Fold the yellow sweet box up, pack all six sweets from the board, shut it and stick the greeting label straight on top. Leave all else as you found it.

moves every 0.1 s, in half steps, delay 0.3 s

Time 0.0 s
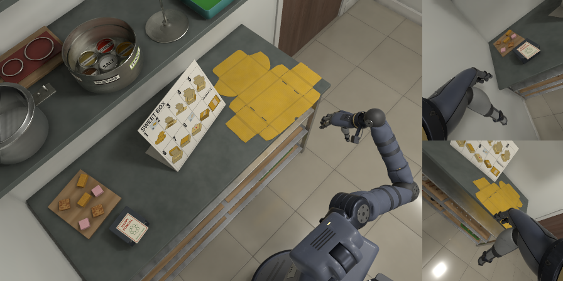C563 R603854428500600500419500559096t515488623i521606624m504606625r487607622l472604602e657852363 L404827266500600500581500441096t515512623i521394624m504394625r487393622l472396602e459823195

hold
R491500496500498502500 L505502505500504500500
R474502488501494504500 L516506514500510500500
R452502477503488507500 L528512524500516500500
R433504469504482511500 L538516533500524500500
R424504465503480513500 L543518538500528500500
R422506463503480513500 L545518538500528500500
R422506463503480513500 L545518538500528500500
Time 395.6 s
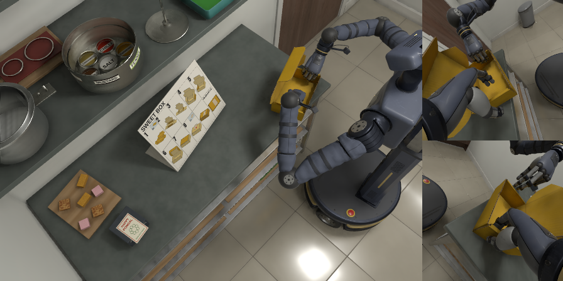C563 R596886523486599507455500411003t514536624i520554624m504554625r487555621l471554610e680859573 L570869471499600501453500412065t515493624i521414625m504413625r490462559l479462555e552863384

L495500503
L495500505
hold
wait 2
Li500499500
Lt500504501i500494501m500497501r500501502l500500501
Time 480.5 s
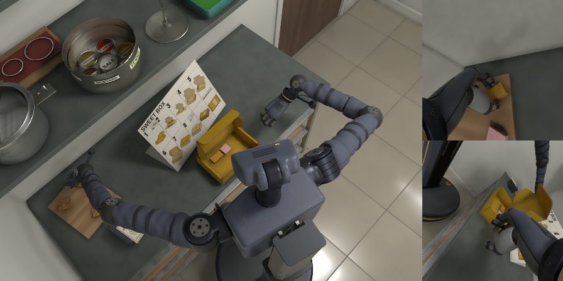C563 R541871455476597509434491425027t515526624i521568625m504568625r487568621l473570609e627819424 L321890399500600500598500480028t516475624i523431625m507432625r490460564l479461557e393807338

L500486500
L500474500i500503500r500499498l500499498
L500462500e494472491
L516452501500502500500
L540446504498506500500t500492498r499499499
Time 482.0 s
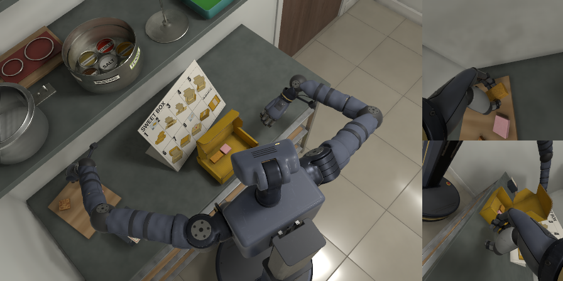C563 R541871455477597509434491425027t515526624i521568625m504568625r487568621l473570609e627819424 L328876400500600500597500476028t516475624i524432626m507432626r490458558l479459553e390797329

hold
hold
L535484497500506500500
L573472493500512500500
L596472484500516500500e494470433
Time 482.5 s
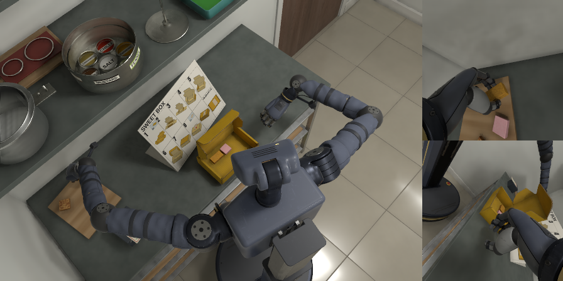C563 R541871455477597509434491425027t515526624i521568625m504568625r487568621l473570609e627819424 L328876400500600500597500476028t516475624i524432626m507432626r490458558l479459553e390797329

L605482479500518500500
L609490478498518500500
L609492476498518498500
L609492476500518498500
L608490474500518498500
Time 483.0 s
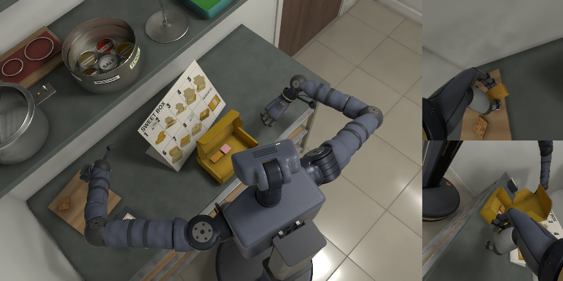C563 R541871455477597509434491425027t515526624i521568625m504568625r487568621l473570609e627818424 L355871396499600500592501461028t515475624i524432626m507432626r490458558l479459553e389791313

L608490474498518500500
L609490478498518500500
L609494486500518498500
L608496492500518498500
L611498499498518498500
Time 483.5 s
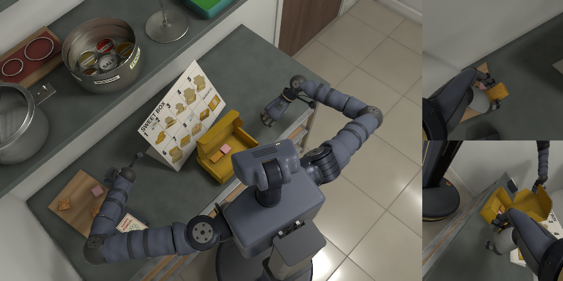C563 R541871455477597509434491425027t515526624i521568625m504568625r487568621l473570609e627818424 L381868390499600500585501448028t515475624i524432626m507432626r490458558l479459553e390792301

L611500507498516500500
L611500509500516500500
L610500511500516498500e496496567
L609500507498516498500t501493499i500503499m499505499r500499499
L609500507498516500500
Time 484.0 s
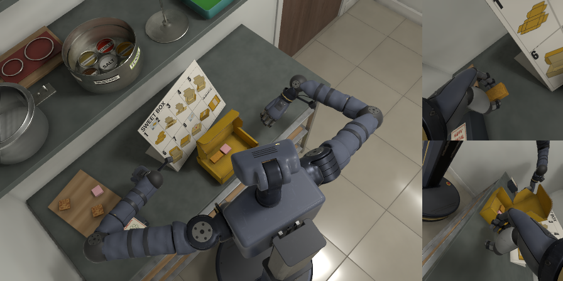C563 R541871455477597509434491425027t515526624i521568625m504568625r487568621l473570609e627818424 L414867390499600500575501434028t515475624i524432626m507432626r490458558l479459553e389794308

L611500507500514500500
L609500507500512500500e517508612
L609502499
L610504495500498498500e547516635
L610506491500494498500
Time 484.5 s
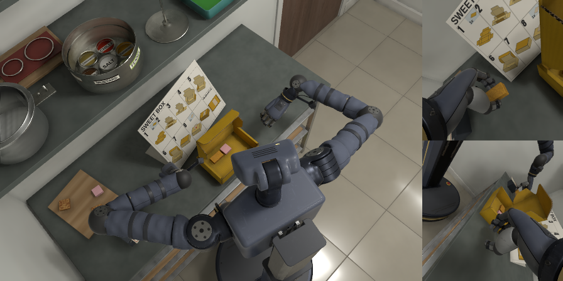C563 R541871455477597509434491425027t515526624i521568625m504568625r487568621l473570609e627818424 L440868391499600500567500425028t516475625i524432625m506433626r490458557l479459553e391795333

L608506492498494500500e580538634
L607506496498494500500e590558617
L605506508500494500500
L595504535
L584504559
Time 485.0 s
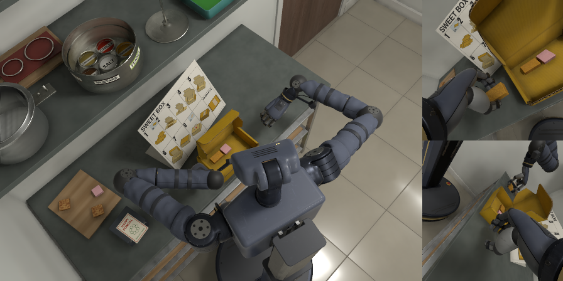C563 R541871455477597509434491425027t515526624i521568625m504568625r487568621l473570609e627819424 L469869390500600500570500428028t516475625i524432625m506433626r490458557l479459552e409804368

L570502572e571504550
R500500500 L561500576502502502500
L557500578503504503500
L557500576506504501500
L558500574506504501500e557522520
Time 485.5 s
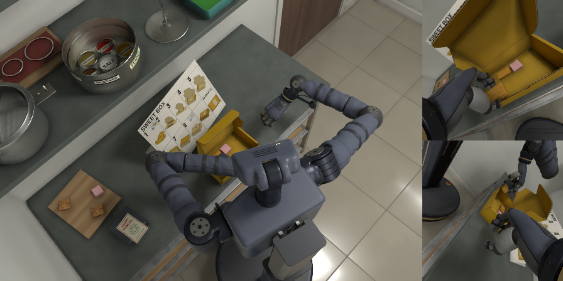C563 R541871455477597509434491425027t515526624i521568625m504568625r487568621l473570609e627819424 L491870404499600500570501429028t516475625i524432625m506433626r490458557l479459552e431810385

L554500573505504503500e555548512
L538512563505502505500e545558501
L519522553507502506500e532556495
R498498500 L503530546511502506500e521546490
L491536541512500509500t499492498m500503498e515542489
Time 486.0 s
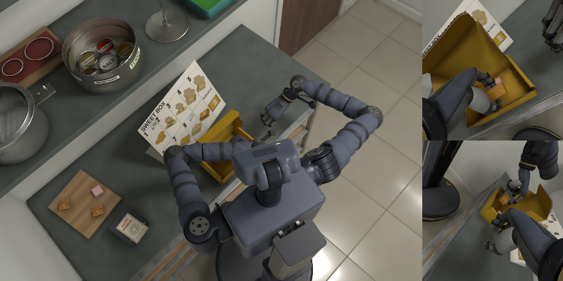C563 R541871455477597509434491425027t515526624i521568625m504568625r487568621l473570609e627818424 L506871424496600503568505427028t516475625i524432625m506433626r490458557l479459552e446818389

L488536538512500511500e513538488
L487536534512500511500e511538486
L484532529516500512500e509536486
L480530524519502514500e507534485
L479528520517502516500e508534483
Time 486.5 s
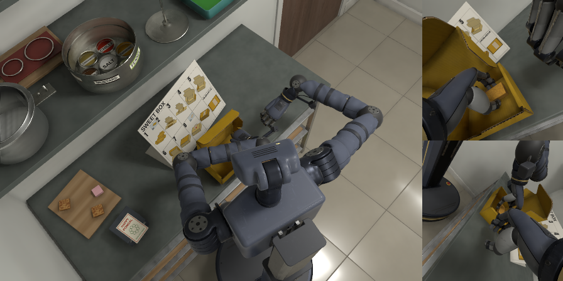C563 R541871455477597509434491425027t515526624i521568625m504568625r487568621l473570609e627818424 L504880435487598512567517428028t515475624i524432625m506432625r490458557l479459552e451829387

L480526516515500515500e508534483
L485522513514500513500
L490518510512500509500e506520489
L494512509509500506500
L495510505507500506500e504518489
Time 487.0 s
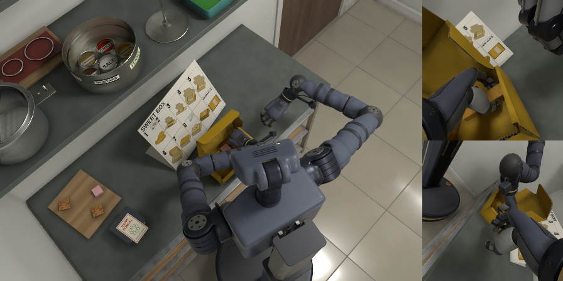C563 R541871455476597509434491425027t515526624i521568625m504568625r487568621l473570609e627819424 L499887442474593527563538432028t515475624i524432625m506432625r490458557l479459552e453837383

R500500500 L498506502
L496502499
Lt501493499i499503499m500505499
hold
hold
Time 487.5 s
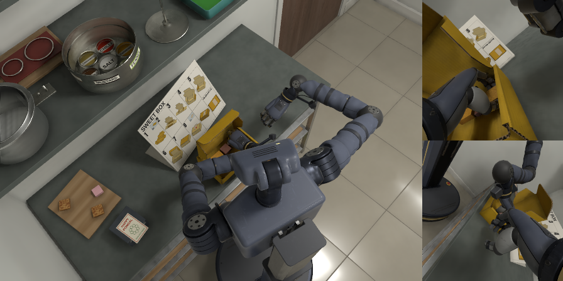C563 R541871455476597509434491425027t515526624i521568625m504568625r487568621l473570609e627818424 L498889443471591531562542434028t515475624i524432625m506432625r490458557l479459552e454841381

hold
L500500498
hold
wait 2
Lt500496500i500501500m500502500
Lt499500500i500501500m500501500
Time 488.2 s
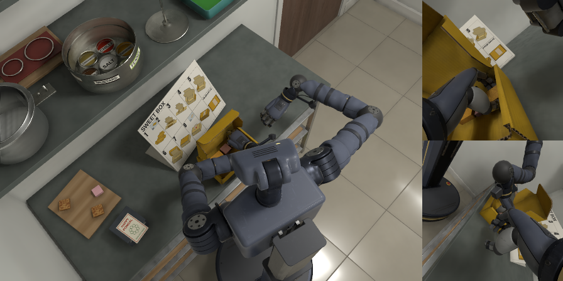C563 R541871455476597509434491425027t515526624i521568625m504568625r487568621l473570609e627818424 L498889443471591531562542434028t516475625i524432625m506433625r490458557l479459552e454841381

Lt500501500i500498500m500499500
Lt500503500i500497500m500497500
Lt500503500i500495500m500496500
Lt500504500i500496500m500495500r500500502l500500502
Lt500504499i500498500r500500503l500500503
Li500499500r500500504l500501503
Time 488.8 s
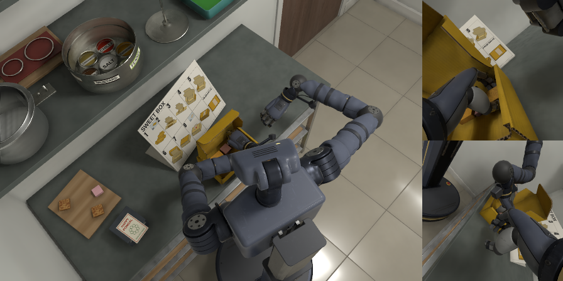C563 R541871455476597509434491425027t515526624i521568625m504568625r487568621l473570609e627818424 L498889443471591531562542434033t515478625i524429625m506430626r490458557l479459552e454841381

Lr500500503l500500503
Lt500502500l500500502
Lr500500502l500500502
Lr500500502
hold
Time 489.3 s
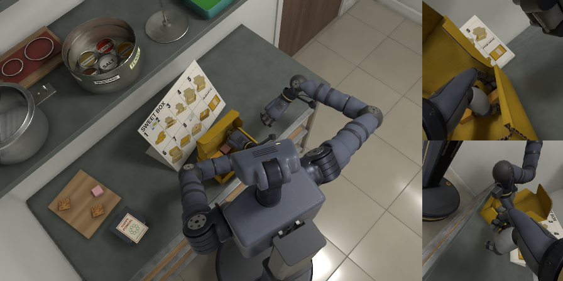C563 R541871455476597509434491425027t515526624i521568625m504568625r487568621l473570609e627818424 L498889443471591531562542434040t515481624i524426625m506426626r490458563l478459557e454841381

Lr500501501l500501501
Lr500501501
L503496497498500500500t500501501
L506488493495500495500r500501502l501501501e499506496
L513476488490500490500e498512491
L518464481483500484500t500499500
L524456472479500481500e495492505
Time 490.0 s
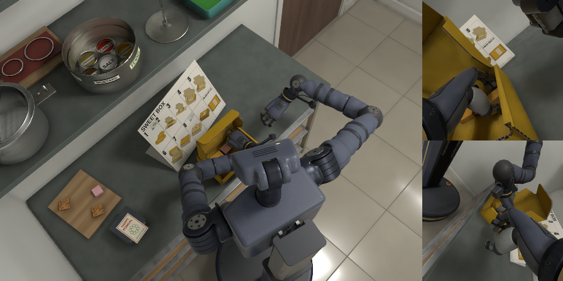C563 R541871455476597509434491425027t515526624i521568625m504568625r487568621l473570609e627818424 L498888442473592529562540433041t515482625i524426625m506426626r490459565l478461559e453841381

L526454463478500479500
L526450452478500479500e486462519
L519446439480500479500e470410543
L497454426483498486500e455394539
L467472417488498491500e441418516
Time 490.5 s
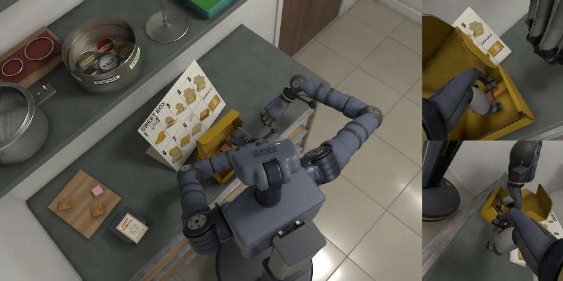C563 R541871455476597509434491425027t515526624i521568625m504568625r487568621l473570609e627818424 L505877433490599512567516428040t515481625i524426625m506426626r490460566l479461560e451839382

L443488414491496494500e430444493
L432496414493496496500e427462480
L429498413495496497500e427470470
L429502413495496497500e426476464
L426500417e426480456
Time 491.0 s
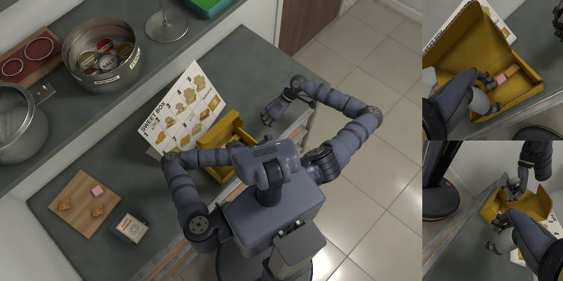C563 R541871455476597509434491425027t515526624i521568625m504568625r487568621l473570609e627818424 L497870411498600502569503428040t515481625i524426625m506426626r490460566l479461560e435819385

L421498422
L412496440498500500500e415476431
L402494469498502500500
L393492494500504500500
L390492505500506500500e413442379
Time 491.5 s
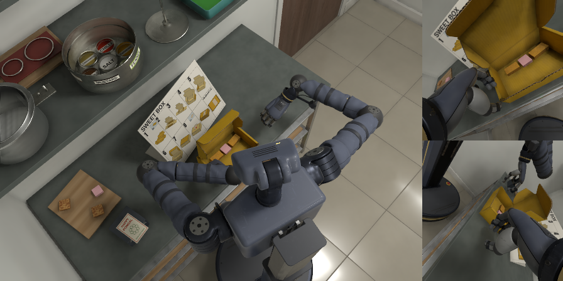C563 R541871455476597509434491425027t515526624i521568625m504568625r487568621l473570609e627818424 L476869390500600500570500429040t515481625i524426625m506426626r490460566l479461560e414814371

L390494507500506502500
L392492510500506500500
L392494508500500500500e461464375
L392496499500490500500
L391500493502480500500
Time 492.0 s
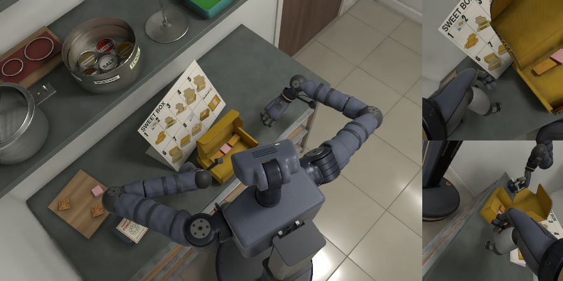C563 R541871455476597509434491425027t515526624i521568625m504568625r487568621l473570609e627819424 L444867392500600500566500425040t515481625i524426625m506426626r490460566l479461560e392801339

L391502491500476500500
L391500493500474502500
Re502500500 L391502491500474502500e500490441
L389502491502474500500
L389502491502474500500
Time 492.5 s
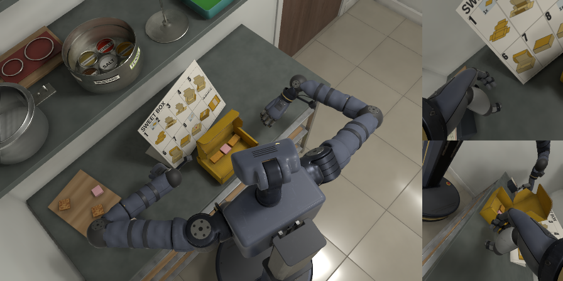C563 R541871455476597509434491425027t515526624i521568625m504568625r487568621l473570609e627818424 L418867390500600499578499437040t515481625i524426625m506426626r490460566l479461560e389797313

L389502491500476500500
L390504487500476500500
L391506483500474502500
L392508479500474502500e501496486
L394510477500476502500
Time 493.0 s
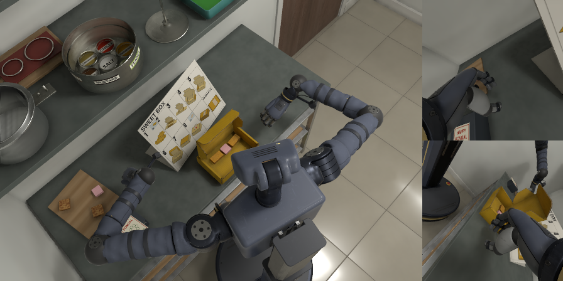C563 R541870455476597509434491425027t515526624i521568625m504568625r487568621l473570609e627818424 L388868388501600500590499457040t515481625i524426625m506426626r490460566l479461560e390796302

L394510477500476502500
L394512477500476500500
L394510477502476500500
L394512477502474502500e496498520
L394512477500474502500
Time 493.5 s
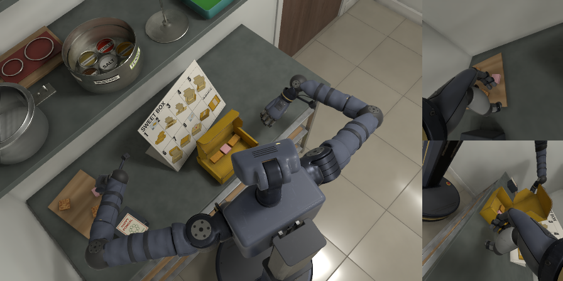C563 R541871455476597509434491425027t515526624i521568625m504568625r487568621l473570609e627818424 L359871382501600500598499479040t515481625i524426625m506426626r490460566l479461560e390796300

L394510479500476502500
L392512477500476500500
L392512477500474502500
L392512479500474502500
L404510482500478502500e503518572
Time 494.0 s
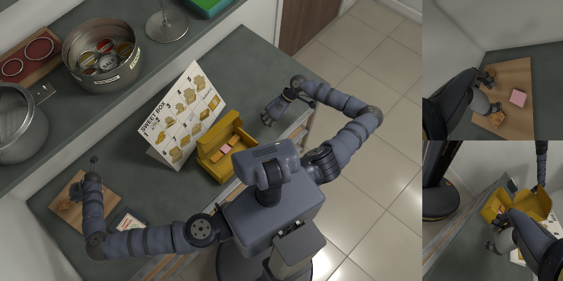C563 R541871455476597509434491425027t515526624i521568625m504568625r487568621l473570609e627818424 L330874376501600500600499502040t515481625i524426625m506426626r490460566l479461560e389798308

L426508484500484502500
L455502490500490502500
L482502496
L498500502
hold
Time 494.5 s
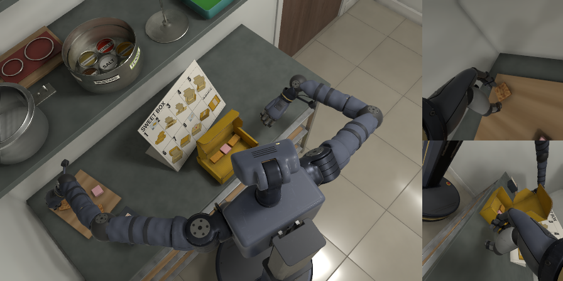C563 R541871455477597509434491425027t515526624i521568625m504568625r487568621l473570609e627818424 L308877372501600500598499520040t515481625i524426625m506426626r490460566l479461560e390803325

hold
hold
L498506500500498500500t500503499i500496500m500496499
L494512499t500511499i500488500m500488499
L492520500500498500500t500510500m500489500
L490526500
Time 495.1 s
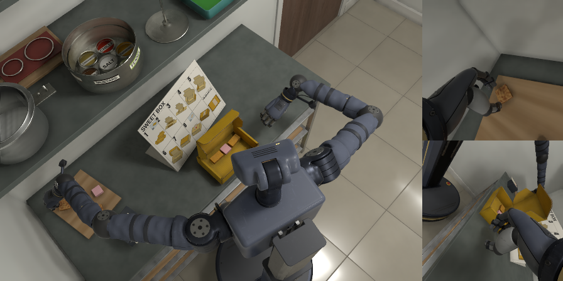C563 R541871455477597509434491425027t515526624i521568625m504568625r487568621l473570609e627818424 L308877372500600500598500520040t515481625i524426625m506426626r490460566l479461560e390804326

L490530498500496500500
L490528498
L492526498
L494522499
L498522500
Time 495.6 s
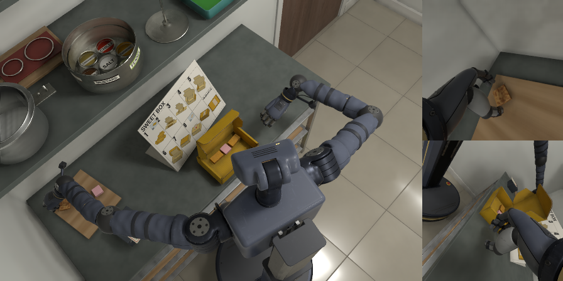C563 R541871455477597509434491425027t515526624i521568625m504568625r487568621l473570609e627818424 L305884372501600500597499523063t515492624i524414625m506414625r490460566l479461560e392810333

L500520502
L500516500
L500512500
hold
hold
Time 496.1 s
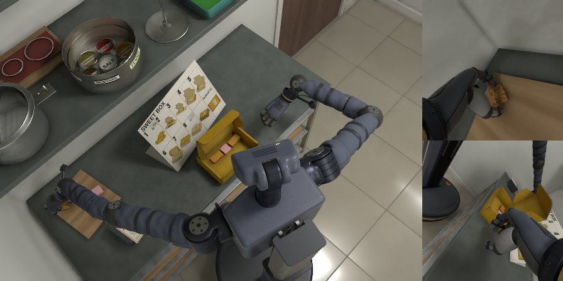C563 R541871455477597509434491425027t515526624i521568625m504568625r487568621l473570609e627818424 L304889372501600500597499523063t515492624i524414625m506414625r490460566l479461560e395816339

L502502502
hold
Lt500494500i500505500m500504500
L502504502t500493500i500506500m500505500
R500500500
Lt500496500i500505500m500505500
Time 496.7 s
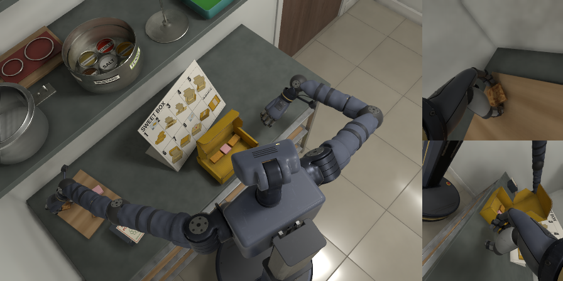C563 R541871455476597509434491425027t515526624i521568625m504568625r487568621l473570609e627818424 L304890372500600500597500523061t515491624i524415625m506414625r490460566l479461560e395816340

Lt500496500i500505500m500505500
Li500505500m500505500
Lt501496500i500505500m500505500
R498500500 L499504496500498500500t501495500i500505500m500505500
Lt501500500i500499500m500505500
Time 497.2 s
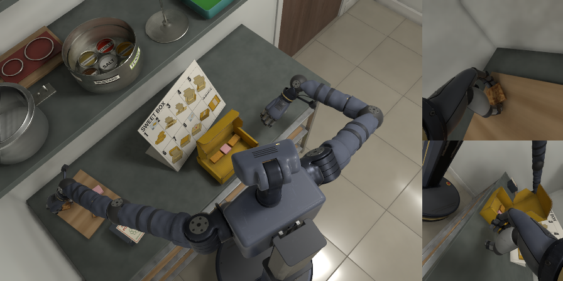C563 R541871455476597509434491425027t515526624i521568625m504568625r487568621l473570609e627818424 L304890372500600500597500523049t514486625i524424625m506421625r490460566l479461560e396817340

Lm500505500
Lt500497500i499502500m500501500
Lt500491499i499505499m500501499r500500498l500499498
L500500500m500501499r500500497l501500497
L500494500t500491499m500502499r500500497l501500497
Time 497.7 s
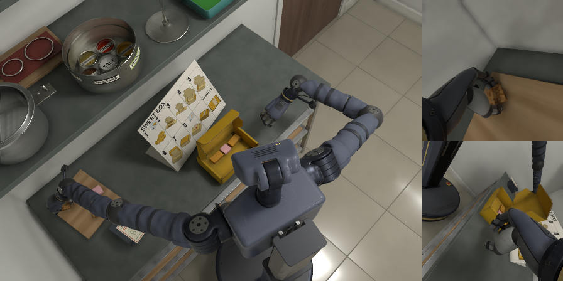C563 R541871455476597509434491425027t515526624i521568625m504568625r487568621l473570609e627818424 L304890372500600500597500523046t515487625i524426625m506426625r490460566l479461560e395816340

L498486498i500504500m500503500r500500497l501500497
L498478498r500500497
L500472498
R502500500 L502470502r500500497l500499498
L502482500
hold
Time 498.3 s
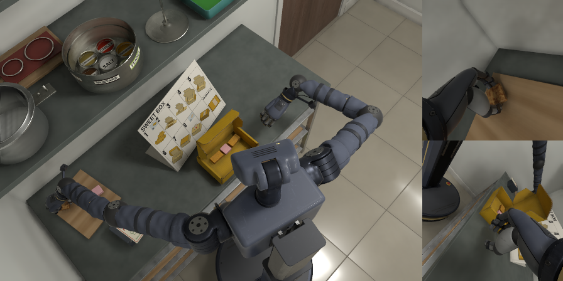C563 R541871455477597509434491425027t515526624i521568625m504568625r487568621l473570609e627818424 L304887371500600500597500524045t515485624i524426626m506425625r490460561l479461555e393812336

Lm500504499r500499498l500499499
hold
L502496500500502500500
L516484503500504500500
L532472503500508500500r500499499e482452441
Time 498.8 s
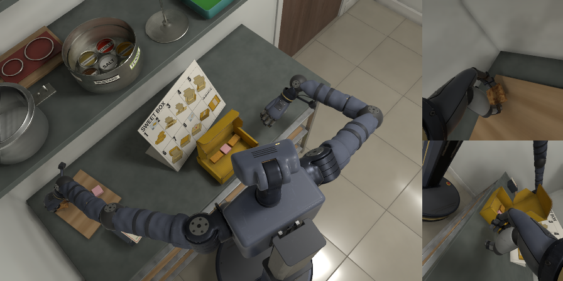C563 R541871455477597509434491425027t515526624i521568625m504568625r487568621l473570609e627818424 L304884372500600500597500523044t515485624i524426626m506426625r490459558l479459553e392811334

L552456505500512500500
L569446504500516500500
L587456512500520500500
L602478522500524498500
L607490527500526498500
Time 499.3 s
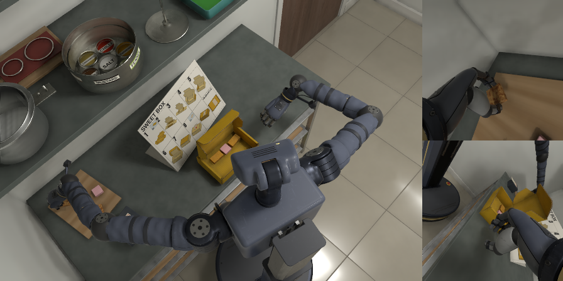C563 R541871455477597509434491425027t515526624i521568625m504568625r487568621l473570609e627818424 L317874373499600500599501513044t515485624i524426626m506426625r490458557l479459553e389799318

L607492525500526498500
L607492525500524498500e504490464
L610492523500524498500
L610492523500526498500
L608494523500526498500
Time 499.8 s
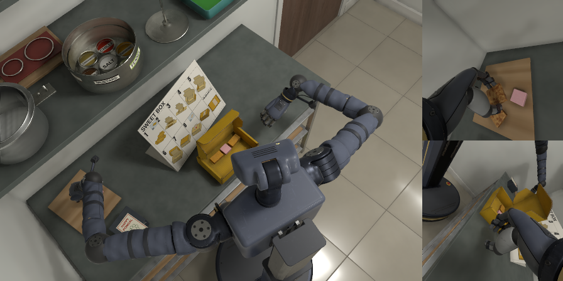C563 R541871455477597509434491425027t515526624i521568625m504568625r487568621l473570609e627818424 L343871378499600500600501492044t515485624i524426626m506426625r490458557l479459553e389796303

L608494523500526498500
Re500502500 L610494523498524500500e499494504
L609492525498524500500
R500500500 L609492525500526498500
L608494519500526498500
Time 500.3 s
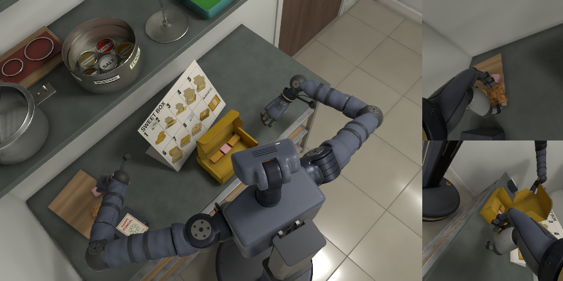C563 R541871455477597509434491425027t515526624i521568625m504568625r487568621l473570609e627818424 L372869384499600500595501470044t515485624i524426626m506426625r490458557l479459553e390796300

L608496513500526498500
L608496511500524500500e495496534
L611498509498524500500
L612498512498526500500
L612500510500526498500e497502561
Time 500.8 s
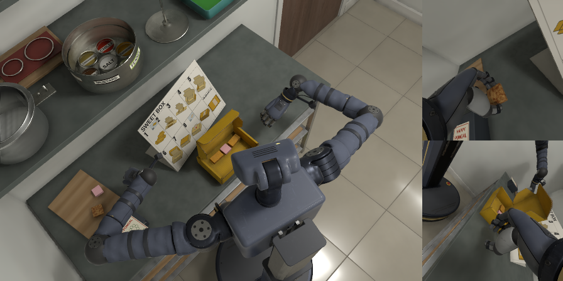C563 R541870455477597509434491425027t515526624i521568625m504568625r487568621l473570609e627818424 L401868389499600500586501448044t515485624i524426626m506426625r490458557l479459553e389796306

L609496509500526498500
L607498508500524500500
L609500505500520500500
L610502503500514498500e524516609
L609504497498506498500
